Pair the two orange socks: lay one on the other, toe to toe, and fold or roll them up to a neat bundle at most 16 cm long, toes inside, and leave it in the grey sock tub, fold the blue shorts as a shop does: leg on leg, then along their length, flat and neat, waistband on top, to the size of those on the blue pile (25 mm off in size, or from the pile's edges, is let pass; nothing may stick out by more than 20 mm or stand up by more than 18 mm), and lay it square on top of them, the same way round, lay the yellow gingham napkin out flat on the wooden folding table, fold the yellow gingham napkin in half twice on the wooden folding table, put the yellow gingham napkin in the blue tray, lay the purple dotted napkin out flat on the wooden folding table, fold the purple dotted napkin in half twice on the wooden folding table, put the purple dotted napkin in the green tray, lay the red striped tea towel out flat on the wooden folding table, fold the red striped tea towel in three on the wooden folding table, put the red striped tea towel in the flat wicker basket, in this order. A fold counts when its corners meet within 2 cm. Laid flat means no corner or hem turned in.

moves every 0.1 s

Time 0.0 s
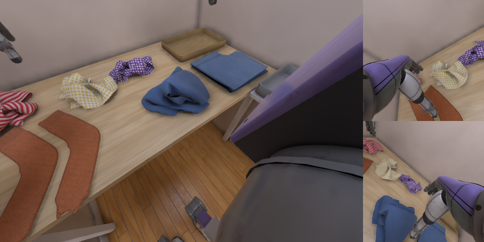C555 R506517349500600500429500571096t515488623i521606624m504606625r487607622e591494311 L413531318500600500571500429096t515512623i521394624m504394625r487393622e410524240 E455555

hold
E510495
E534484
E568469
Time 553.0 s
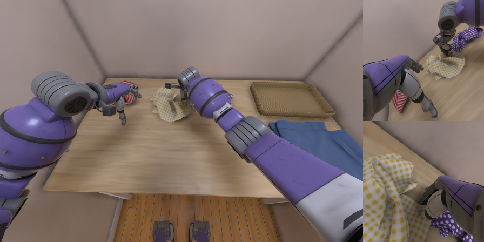C554 R504625372499599490505510599009t515534624i524558626m506558625r490540566e544574289 L454589328504599513475514404096t515512623i524394624m506394625r490459566e401580250 E500554

Rt502518494i498490496m499492496r500500497
Rt503524490i497487495m499489495
Rt501514494i499492497m499493497r500500497
Rt501510496i499494498m500497499r500500497
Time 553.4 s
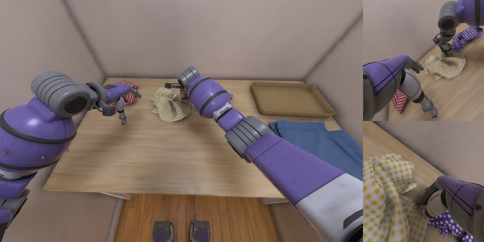C554 R504625372499599490505510599000t515542622i523554625m505553623r490540563e544574289 L454589328504599513475514404096t515512623i524394624m506394625r490459566e401580250 E500554

Rt502512495i499492497m500496498r500500497
R500499500t502513495r500500497
R500498500i498491497r500501497
R500498500m500495498r500501497
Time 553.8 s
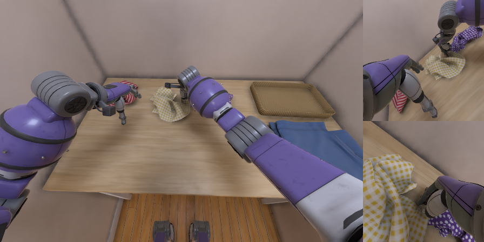C554 R504624372499599490505510599000t516542622i524554625m506553623r490541559e544574289 L454589328504599513475514404096t515512623i524394624m506394625r490459566e401580250 E500554

hold
Rt501514495r500501498
hold
Ri498491497m500495498r500501499
Rt502514494m500494497r500501499
Rt502515494i497490496
hold
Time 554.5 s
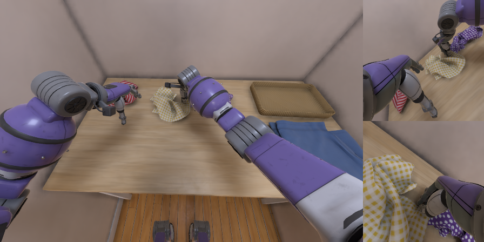C554 R504624372499599490505510599000t516542623i524553625m507553623r490543556e544574289 L454589328504599513475514404096t515512623i524394624m506394625r490459566e401580250 E500554

hold
R500495500501500500500i498490496
R500490499
R500485498501500500500
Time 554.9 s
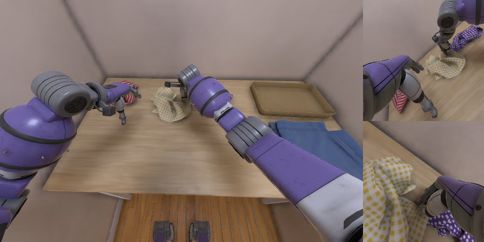C554 R504622372499600491505509599000t516542623i524553625m507553623r490543555e545574289 L454589328504599513475514404096t515512623i524394624m506394625r490459566e401580250 E500554

R499481498502500500500
R499479498503500499500
R499478498
R499479498502500500500
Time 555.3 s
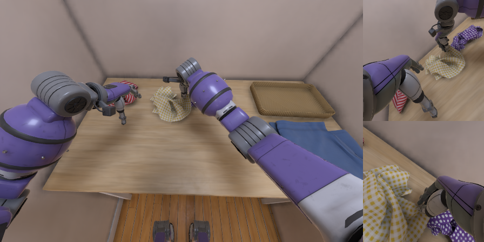C554 R504613371500600494505506600000t516542623i524553625m507553623r490543555e547574289 L454589328504599513475514404096t515512623i524394624m506394625r490459566e401580250 E500554

R499479498502500500500e506496503
R499484498501500500500
R499487500501500500500
R500494500
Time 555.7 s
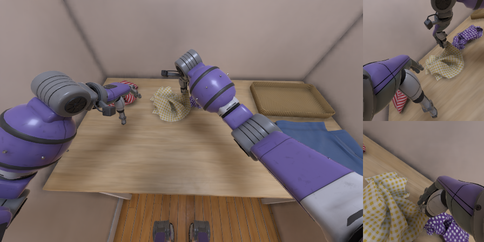C554 R503606370500600496505504600000t516542623i524553625m507553623r490543555e549573290 L454589328504599513475514404096t515512623i524394624m506394625r490459566e401580250 E500554

hold
hold
hold
hold
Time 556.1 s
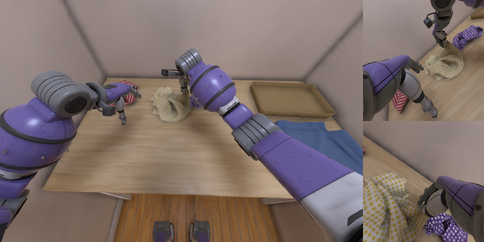C554 R503605371500600497505503600000t516542623i524553625m507553623r490543555e549573290 L454589328504599513475514404096t515512623i524394624m506394625r490459566e401580250 E500554

hold
hold
hold
hold
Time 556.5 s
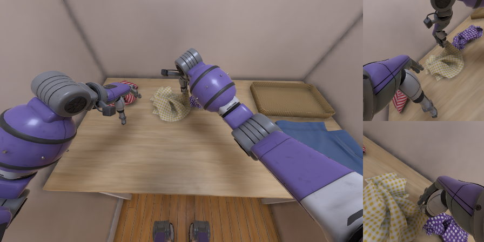C554 R503606371500600497505503600000t516542623i524553625m507553623r490543555e549573290 L454589328504599513475514404096t515512623i524394624m506394625r490459566e401580250 E500554

hold
hold
hold
hold
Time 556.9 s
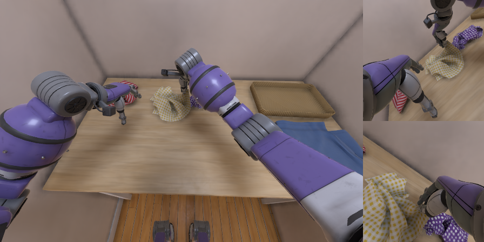C554 R503606371500600497505503600000t516542623i524553625m507553623r490543555e549573290 L454589328504599513475514404096t515512623i524394624m506394625r490459566e401580250 E500554

hold
hold
hold
hold
